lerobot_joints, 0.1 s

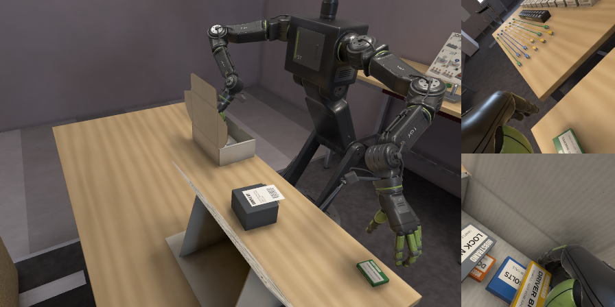R joints 82 34 -118 110 30 -63 101, 470 -112 48, 0 1 -100, 100 1 0, 96, tips 15 -10 124, 22 104 125, 4 104 125, -13 104 121, -28 103 103. L joints 58 78 -73 64 53 -62 80, 419 719 114, 1 0 -100, -18 -98 0, 96, tips 15 10 124, 21 -99 126, 4 -104 125, -13 -104 122, -29 -103 103. Torso joints 473. Base. Camera 1049 1003 729, -43 -73 -53, -87 50 3
{"right_j1.pos": 82.1, "right_j2.pos": 34.5, "right_j3.pos": -117.5, "right_j4.pos": 109.9, "right_j5.pos": 29.5, "right_j6.pos": -62.9, "right_j7.pos": 101.2, "right_grip.pos": 100, "right_thumb_x.pos": 14.9, "right_thumb_y.pos": -10.1, "right_thumb_z.pos": 123.6, "right_index_x.pos": 21.6, "right_index_y.pos": 103.6, "right_index_z.pos": 124.5, "right_middle_x.pos": 3.9, "right_middle_y.pos": 103.8, "right_middle_z.pos": 125.0, "right_ring_x.pos": -12.8, "right_ring_y.pos": 104.0, "right_ring_z.pos": 121.3, "right_little_x.pos": -27.7, "right_little_y.pos": 102.7, "right_little_z.pos": 103.2, "left_j1.pos": 58.1, "left_j2.pos": 78.0, "left_j3.pos": -73.3, "left_j4.pos": 64.1, "left_j5.pos": 52.7, "left_j6.pos": -62.0, "left_j7.pos": 79.8, "left_grip.pos": 100, "left_thumb_x.pos": 15.2, "left_thumb_y.pos": 9.7, "left_thumb_z.pos": 123.8, "left_index_x.pos": 20.9, "left_index_y.pos": -99.1, "left_index_z.pos": 126.3, "left_middle_x.pos": 3.5, "left_middle_y.pos": -104.3, "left_middle_z.pos": 125.4, "left_ring_x.pos": -12.7, "left_ring_y.pos": -103.9, "left_ring_z.pos": 122.0, "left_little_x.pos": -28.5, "left_little_y.pos": -103.1, "left_little_z.pos": 103.0, "t1.pos": 472.6, "forward.pos": 0.0, "left.pos": 0.0, "turn_left.pos": 0.0}

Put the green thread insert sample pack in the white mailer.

{"right_j1.pos": 83.2, "right_j2.pos": 35.0, "right_j3.pos": -117.0, "right_j4.pos": 111.1, "right_j5.pos": 30.8, "right_j6.pos": -63.6, "right_j7.pos": 100.6, "right_grip.pos": 100, "right_thumb_x.pos": 14.9, "right_thumb_y.pos": -7.6, "right_thumb_z.pos": 124.3, "right_index_x.pos": 21.1, "right_index_y.pos": 101.6, "right_index_z.pos": 125.0, "right_middle_x.pos": 3.9, "right_middle_y.pos": 104.0, "right_middle_z.pos": 125.0, "right_ring_x.pos": -12.8, "right_ring_y.pos": 102.1, "right_ring_z.pos": 121.3, "right_little_x.pos": -27.7, "right_little_y.pos": 101.2, "right_little_z.pos": 104.2, "left_j1.pos": 57.2, "left_j2.pos": 77.2, "left_j3.pos": -73.5, "left_j4.pos": 63.1, "left_j5.pos": 52.5, "left_j6.pos": -60.8, "left_j7.pos": 80.4, "left_grip.pos": 98, "left_thumb_x.pos": 15.2, "left_thumb_y.pos": 6.3, "left_thumb_z.pos": 124.4, "left_index_x.pos": 21.0, "left_index_y.pos": -101.2, "left_index_z.pos": 125.0, "left_middle_x.pos": 3.5, "left_middle_y.pos": -101.8, "left_middle_z.pos": 125.4, "left_ring_x.pos": -12.7, "left_ring_y.pos": -102.0, "left_ring_z.pos": 122.0, "left_little_x.pos": -28.0, "left_little_y.pos": -101.7, "left_little_z.pos": 104.1, "t1.pos": 472.6, "forward.pos": 0.0, "left.pos": -0.1, "turn_left.pos": 0.0}
